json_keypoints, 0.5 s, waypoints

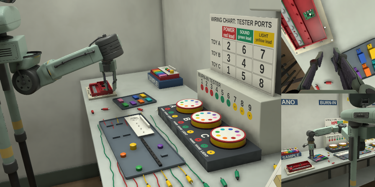R 587 278 67, 0 1 -100, 94 -34 0, 30. Base. Camera 420 -1267 522, 20 93 -31, 97 -24 -9
{"arm": {"points": [586.2, 277.2, 187.1, 562.9, 286.5, 67.1, 610.3, 269.3, 67.1]}, "base": [0.0, 0.0, 0.000]}

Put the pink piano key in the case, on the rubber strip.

{"arm": {"points": [620.3, 185.5, 180.0, 594.6, 182.4, 60.1, 644.7, 189.2, 59.9]}}
